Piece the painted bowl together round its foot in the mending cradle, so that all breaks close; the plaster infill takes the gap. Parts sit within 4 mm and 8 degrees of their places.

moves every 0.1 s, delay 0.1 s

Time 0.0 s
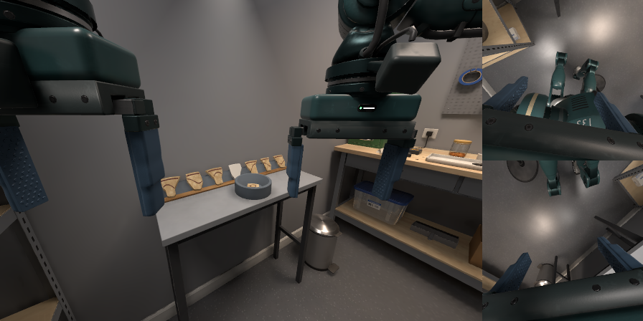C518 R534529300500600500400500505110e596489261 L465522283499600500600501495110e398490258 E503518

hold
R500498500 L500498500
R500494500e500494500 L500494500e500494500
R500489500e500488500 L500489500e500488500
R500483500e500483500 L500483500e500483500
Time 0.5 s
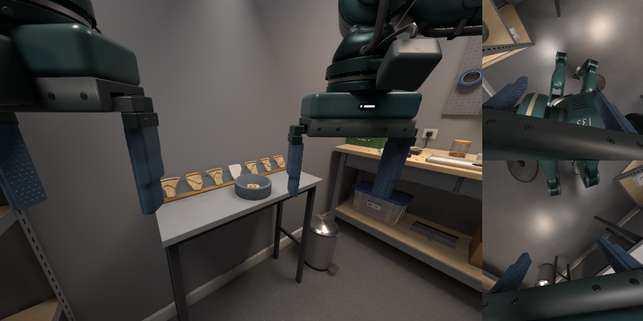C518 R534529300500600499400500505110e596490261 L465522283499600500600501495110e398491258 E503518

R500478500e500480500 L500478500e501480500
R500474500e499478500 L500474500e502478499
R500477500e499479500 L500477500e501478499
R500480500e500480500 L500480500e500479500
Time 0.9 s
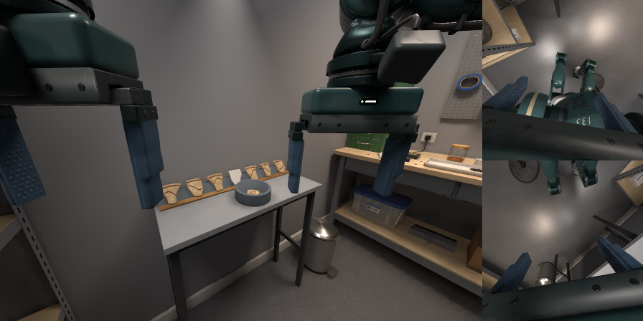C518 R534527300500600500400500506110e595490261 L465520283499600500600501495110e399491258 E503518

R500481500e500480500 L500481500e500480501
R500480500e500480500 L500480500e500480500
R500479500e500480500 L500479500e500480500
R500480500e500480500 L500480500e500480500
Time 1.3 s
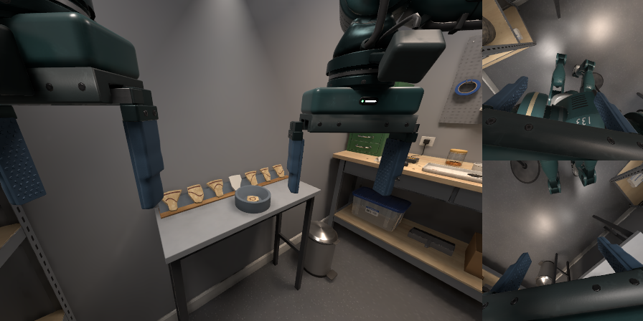C518 R534527300500600500400500506110e595490261 L465520283499600500600501495110e399491258 E503518

R500481500e500480500 L500481500e500480500
R500480500e500480500 L500480500e500480500
R500481500e500480500 L500481500e499480500
R500480500e500480500 L500480500e500480500
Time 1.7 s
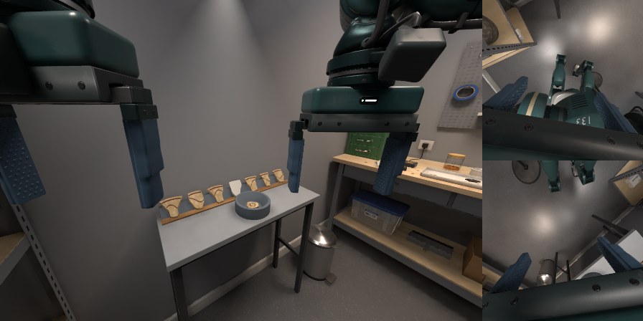C518 R534527300500600500400500505110e595490261 L465520283499600500600501495110e399491258 E503518

R500480500e500480500 L500480500e500480500
R500479500e500480500 L500480500e500480500
R500480500e500480500 L500480500e500480500
R500481500e500480500 L500481500e499480500
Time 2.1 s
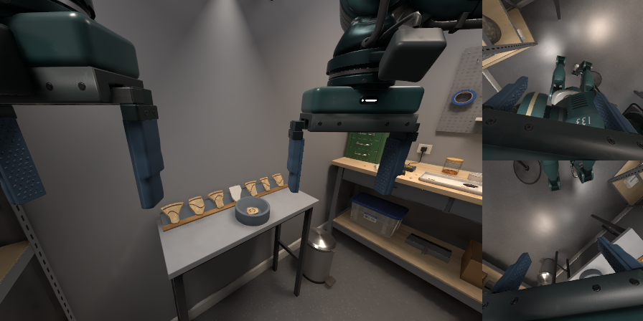C518 R534527300500600500400500506110e595490261 L465520283499600500600501495110e399491258 E503518

R500482500e500480500 L500482500e499480500
R500484500e501480500 L500484500e498481501
R500489500e502484500 L500488500e498485501
R500494500e501492501 L500494500e499492500
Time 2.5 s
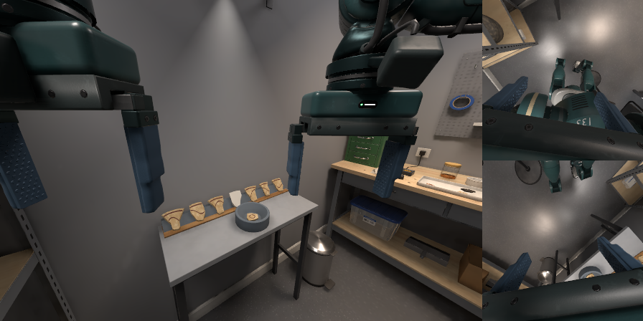C518 R534528300500600500400500505110e595490261 L465521283499600500600501495110e398491258 E503518

hold
hold
hold
hold
R500500500 B502499502
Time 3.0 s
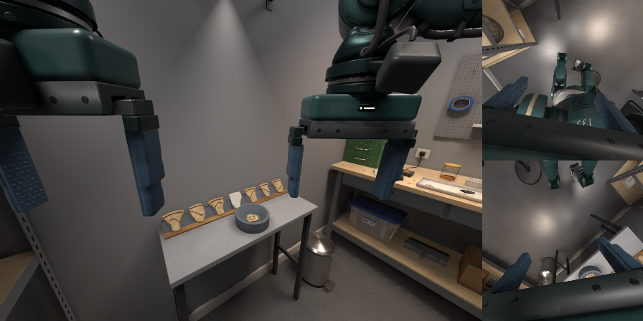C518 R534529300500600500400500506110e596489261 L465522283499600500600501495110e398490258 E503518

B510495511
B523489525
B536483540
B546479551
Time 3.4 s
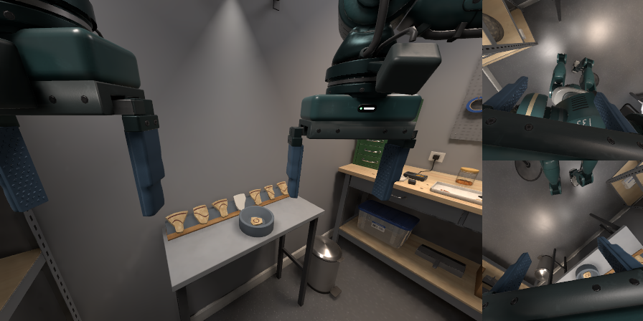C518 R534529300500600500400500505110e596489258 L465522283499600501600501495110e398490259 E503518

B551477556
B550477555
B544479548
B534484538
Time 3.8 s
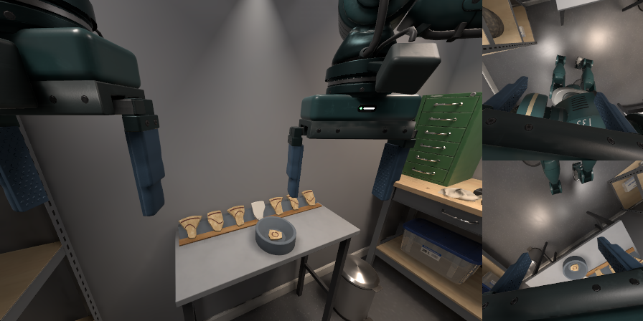C518 R534529300500600499400500506110e595489256 L465522283499600500600501495110e397490257 E503518

B520490523
B507496509
B502498504
B504494508
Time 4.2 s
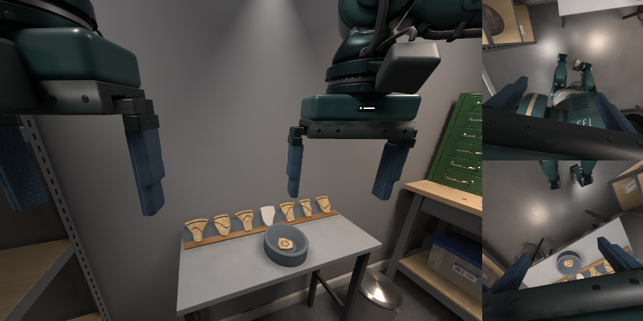C518 R534529300500600499400500505110e596489261 L465522283499600500600501495110e398490258 E503518

B509488515
B514483522
B518479527
B520476532
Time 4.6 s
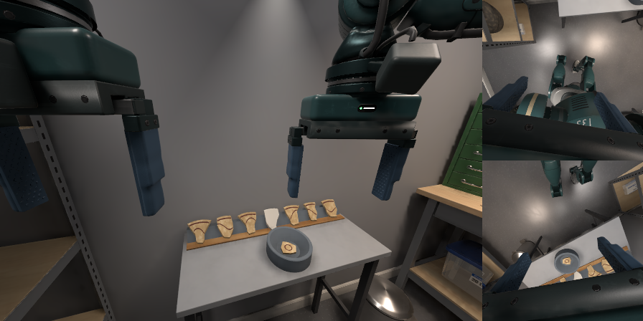C518 R534529300500600500400500506110e595489259 L465522283499600500600501495110e397490258 E503518

B523473536
B526470540
B528467543
B529466545
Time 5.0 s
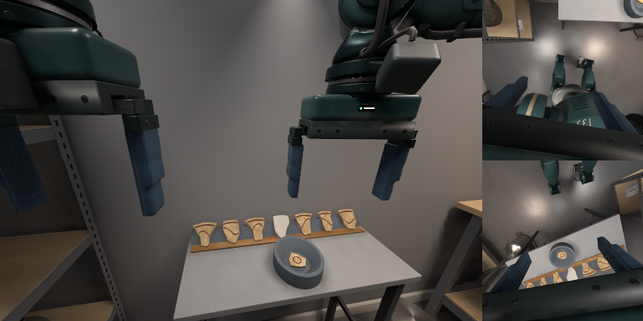C518 R534529300500600500400500505110e594489258 L465522283499600500600501495110e397490259 E503518

B530465546
B531464548
B531464548
B530465547
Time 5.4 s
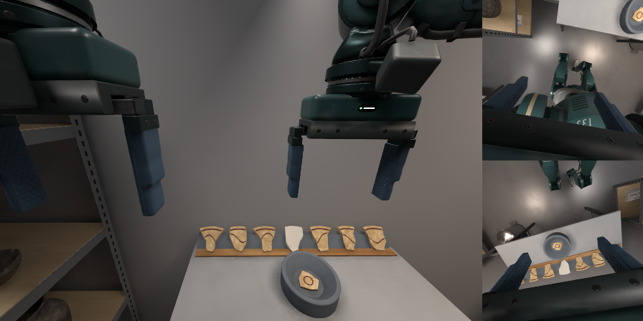C518 R534529300500600500400500505110e594489258 L465522283499600500600501495110e397490259 E503518

B529466546
B528467544
B527468542
B525471538
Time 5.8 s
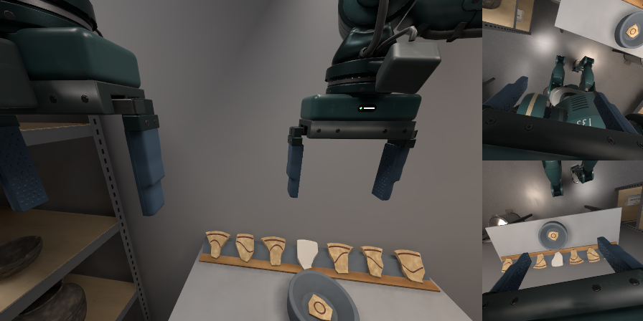C518 R534529300500600500400500505110e594489258 L465522283499600500600501495110e397490258 E503518

B522474534
B518478529
B515482525
B512486519
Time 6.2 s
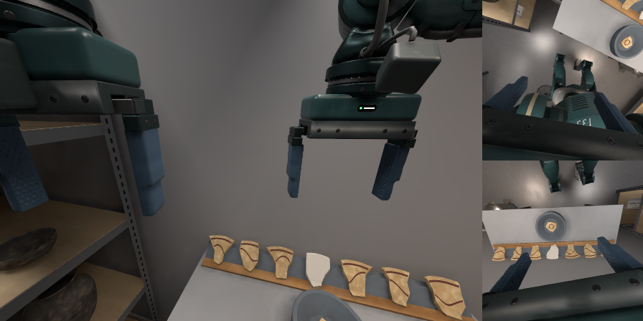C518 R534529300500600499400500505110e595489259 L465522283499600500600501495110e397490258 E503518

B508490513
B504494507
hold
hold
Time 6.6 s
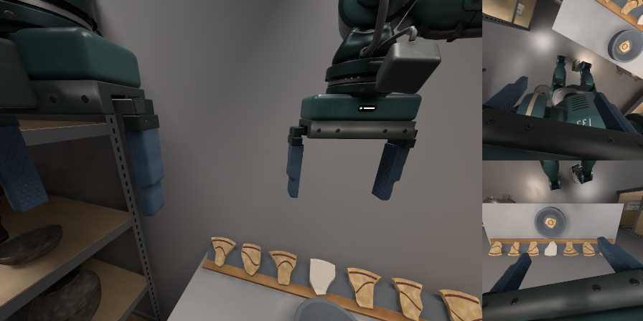C518 R534529300500600499400500505110e595489260 L465522283499600500600501495110e398490258 E503518

hold
hold
hold
hold
hold
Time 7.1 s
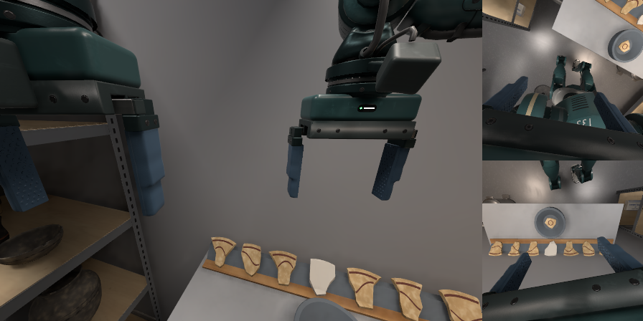C518 R534529300500600500400500505110e596489261 L465522283499600500600501495110e398490258 E503518

E495507
E478530
E455559
E438582
E436585
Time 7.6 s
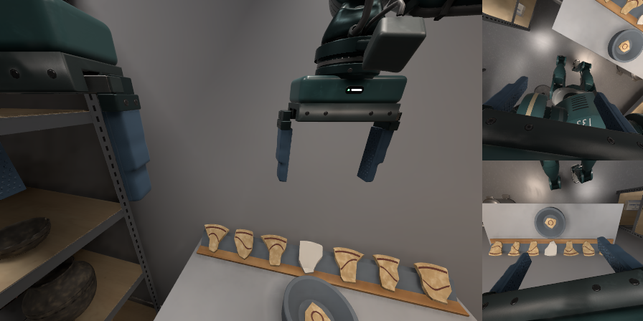C524 R528526303500600500400500498110e593487268 L461519280499600500600501502110e396488250 E499524

E452565
hold
hold
hold
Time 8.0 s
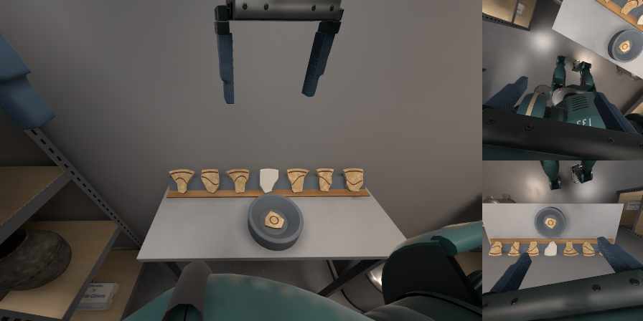C541 R511520310500600499403500475110e581480290 L450513272499600500597501525110e393481229 E486541

hold
hold
hold
R500501500500500500460 L499501500500499500460
R498505503500503500460 L495507502500497500460
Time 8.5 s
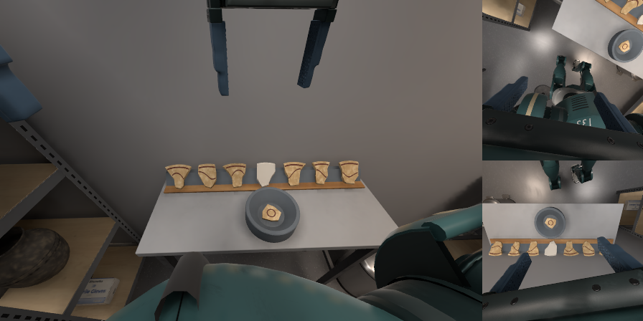C542 R509519310500600499403500474110e580479292 L449512272499600500597501526110e393480228 E485542

R494511507501507500460 L489516504500493500460
R489519511501511500460 L479528507500488500460
R485525515502515500460 L472538510500483500460
R482528517502517500466e485499506 L469543511500481500465
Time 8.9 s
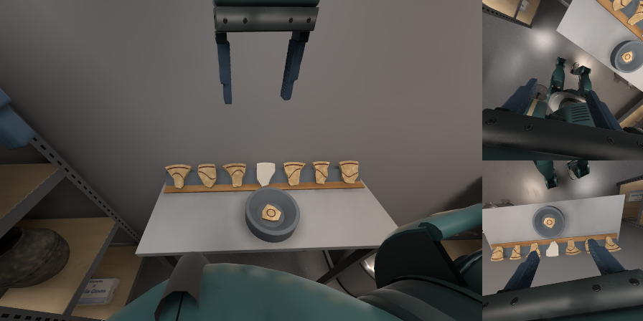C542 R506526314500600501401500487076e578480293 L442521274499600500592501539077e389484226 E485542

R482529517502518501500e482498506 L469544511500481500500
R481529517502518501500e481499507 L469544511500481500500
R480529516502518501500e479501508 L469543511500481500500
R479528516502518501500e477502508 L468543511501481500500
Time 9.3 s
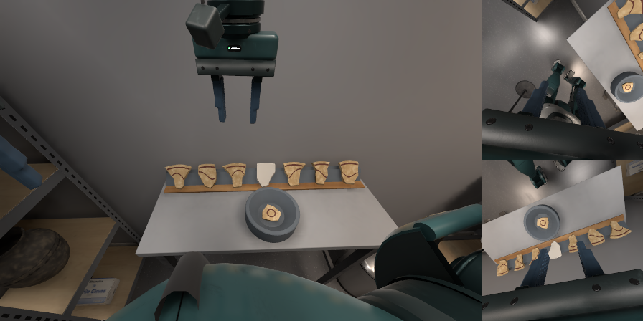C542 R498538321500600503401500514047e570480296 L429541279500600499577501564046e381494224 E485542

R478528515502518502500e476502507 L468543510501481500500
R478527514502518502500 L469543510500481500500
R478527515502518501500 L469543511500480500500
R478528516503518502500 L469543511500480500500
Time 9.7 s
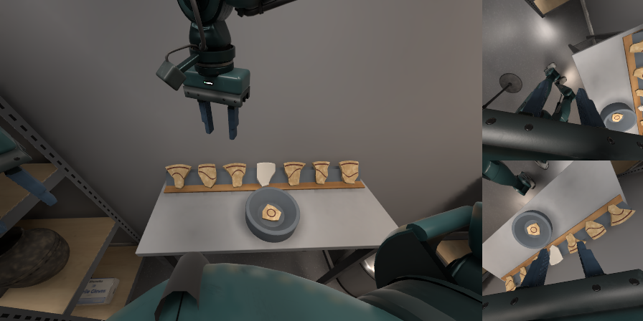C542 R489550328500600506409497541047e560480300 L415560283500600500555500583046e374505221 E485542

R478528515503518502500 L469543511500481500500e491523499
R479528515502518502500 L472538510501483501500e493520500
R480528516502517502500 L476533508501486501500
R482529516502517502500e480518514 L482523506500492500500
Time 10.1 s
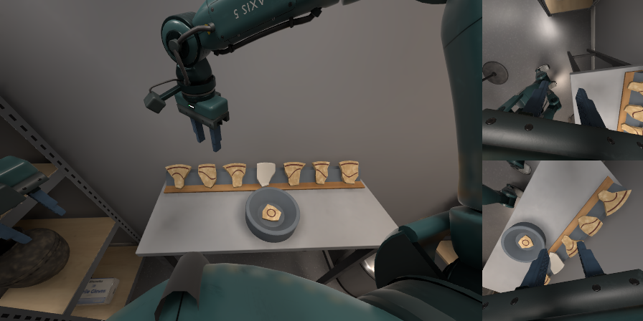C542 R479563334500600509423494564047e547484303 L403578287500600500531500595046e370515221 E485542

R484529517502518503500e484523517 L489514504500497500500
R485530518502518503500e485524516 L496506502
R486530519502518503500e485525515
R488530519502517503500e487526514 L500499500
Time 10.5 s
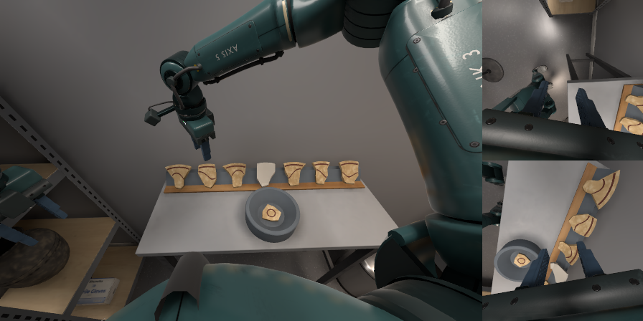C542 R472576342500599512444490582047e539493310 L399583289500600500526500597046e369518221 E485542

R491531520502518503500e489528514
R492531520502518503500e490528513
R493531521503517503500e491529512 L500500500
R495531522503517503500e492531511
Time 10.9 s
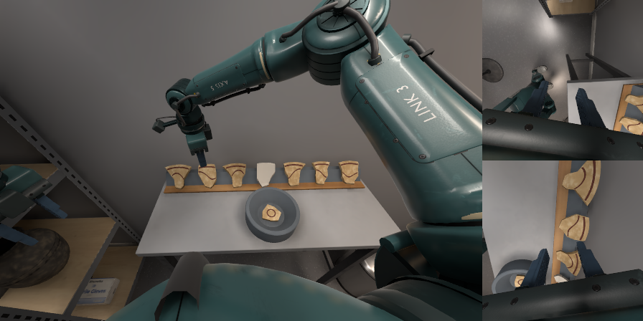C542 R468590351499599515469486594047e533506316 L399583289500600500526500597046e369518221 E485542

R496530521502517503500e493531509
R497528519502515503500e494530508
R498525517501513503500
R499518513501507502500
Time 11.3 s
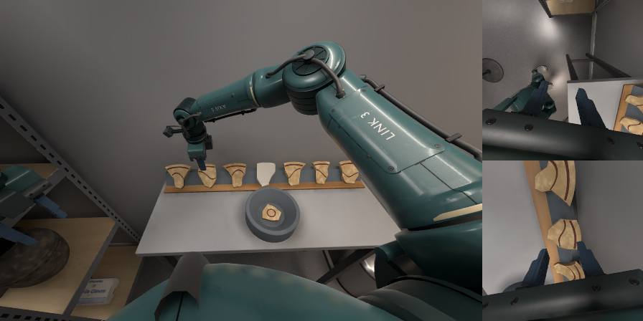C542 R467602360499598517493483598047e530519320 L399583289500600500526500597046e369517220 E485542

R500512509
hold
R499501501500500500500
R499500500
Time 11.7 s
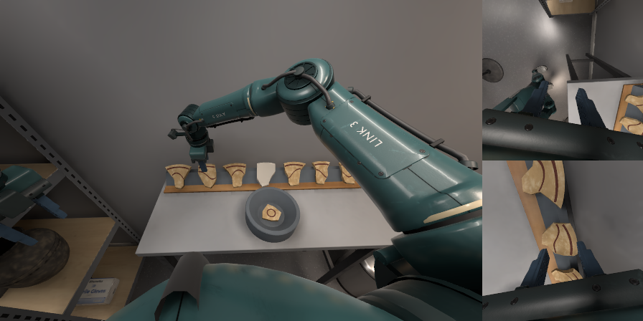C542 R466607363499598518497482598047e528524321 L399583289500600500526500597046e369517220 E485542

hold
R500501500
R501504503
R502509507
R502516509
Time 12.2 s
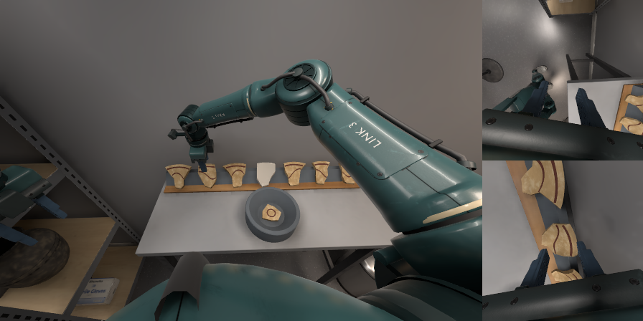C542 R466608364499598518497482598047e528525321 L399583289500600500526500597046e369518221 E485542

R501521510e498522502
R501521507e497524503
R501518505
R500513503
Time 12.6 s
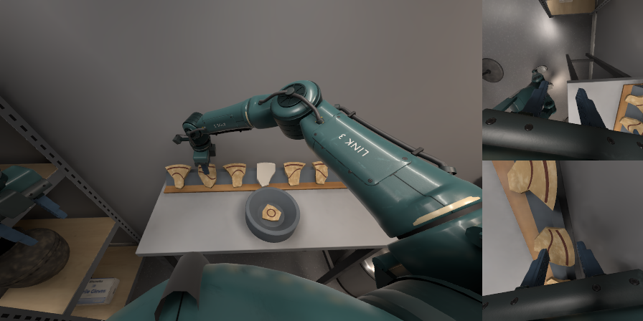C542 R467616367499598518497482598047e527534322 L399583289500600500526500597046e369517220 E485542

R500509501
R500505501
hold
R500500500
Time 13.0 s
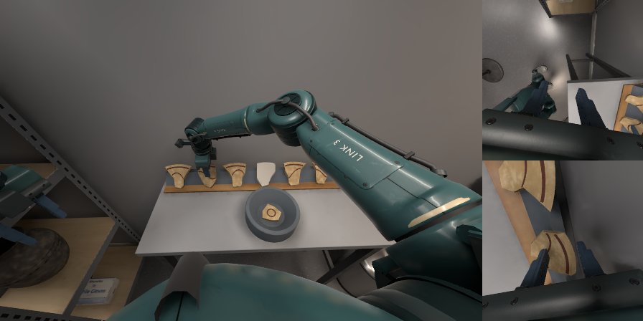C542 R467620368499598518497482598047e526537322 L399583289500600500526500597046e369517220 E485542

R500500499500500499460
R500500500500501499460
R500500500500500500460
R500500502501500501463
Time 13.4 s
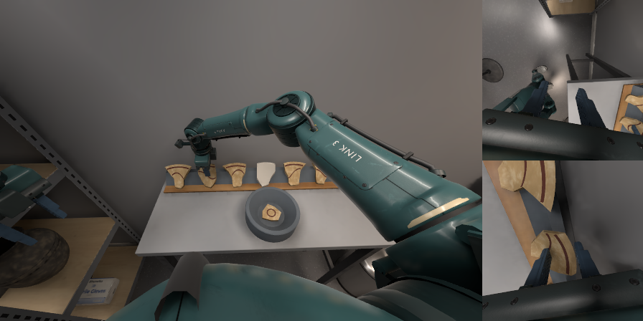C542 R467620368500598518497482598037e526537321 L399583289500600500526500597046e369517221 E485542

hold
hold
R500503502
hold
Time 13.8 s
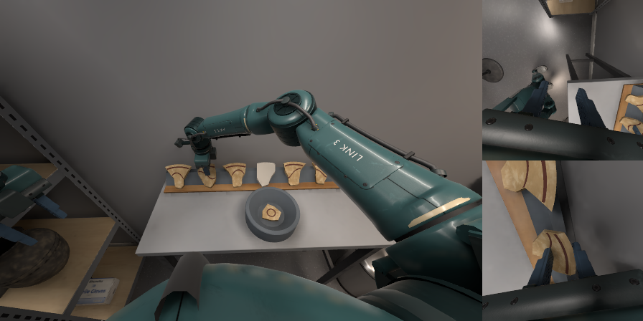C542 R467619368499599517497483599032e526537322 L399583289500600500526500597046e369517221 E485542

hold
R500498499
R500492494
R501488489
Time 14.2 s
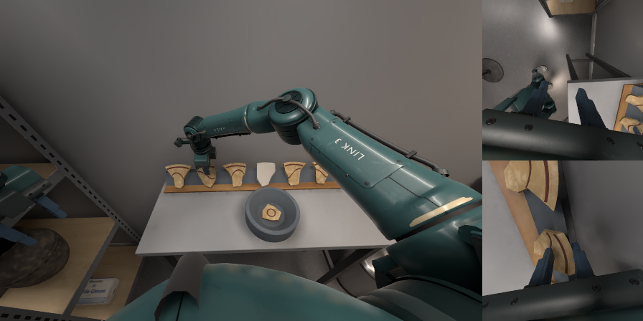C542 R467617366499599517497483599028e526536322 L399583289500600500526500597046e369517221 E485542

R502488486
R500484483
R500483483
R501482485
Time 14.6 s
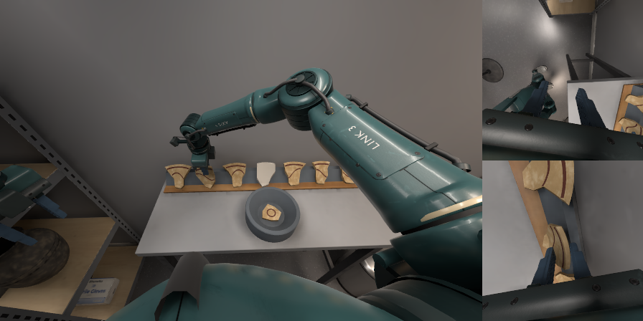C542 R467611360499598519497481598020e530528322 L399583289500600500526500597046e369517221 E485542

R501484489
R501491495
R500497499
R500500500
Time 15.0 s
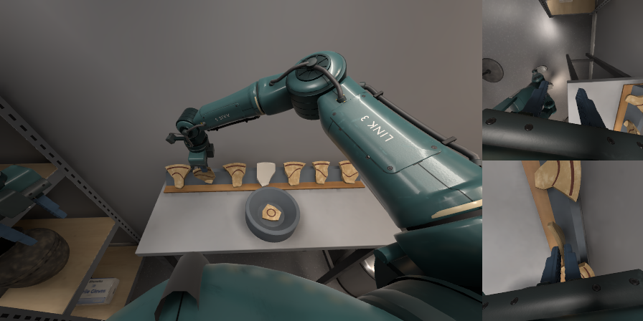C542 R468606356499598519497481598008e532522322 L399583289500600500526500597046e369517221 E485542

R500498499
R502492495498501500500
R506483492495502501500
R518475487491503502500
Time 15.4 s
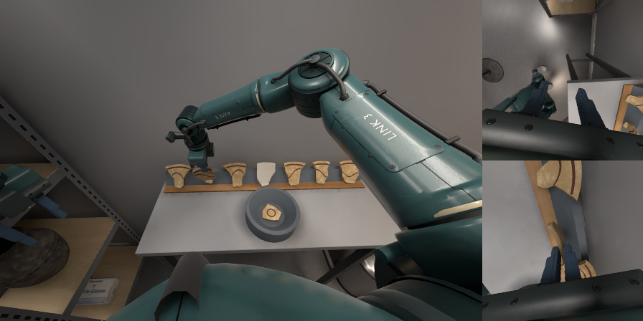C542 R468604355499599516499484599008e533521322 L399583289500600500526500597046e369517220 E485542

R531471484489504502500
R542475484487505501500
R548482486486505501500
R551488488486505501500
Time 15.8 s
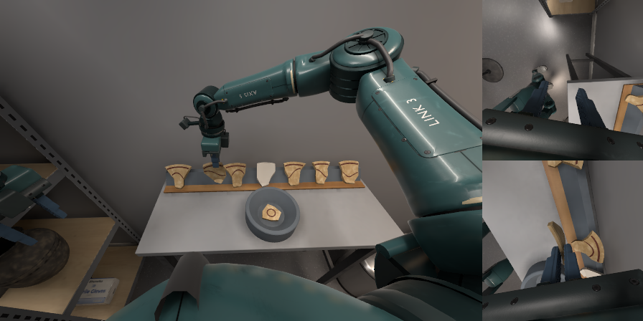C542 R483593348497600500505500600008e548515323 L399583289500600500526500597046e369517221 E485542

R552492489486505500500
R553497490486505500500e544501494
R553501491486505500500e542505493
R553505492486505499500e540510492
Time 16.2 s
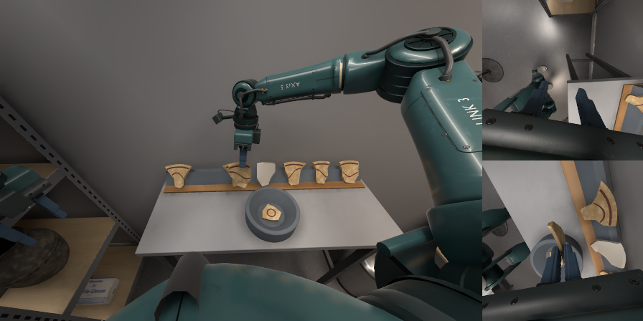C542 R505590343495598480513520597008e569515321 L399583289500600500526500597046e369517220 E485542

R550510493487505499500e535513492
R543516493488504499500e527515494
R532518495491503499500e518513496
R518516498495502499500
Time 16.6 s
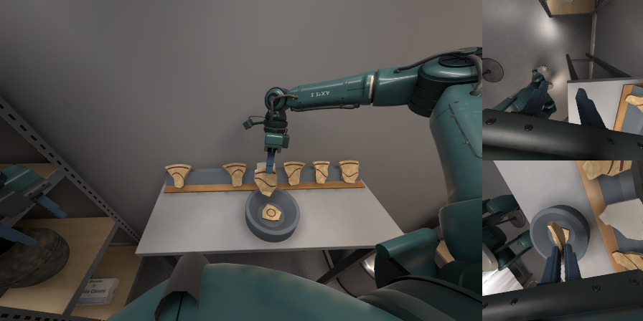C542 R525595340493593463519538591008e584520318 L399583289500600500526500597046e369518220 E485542

R508512499498501499500
hold
hold
R500500501
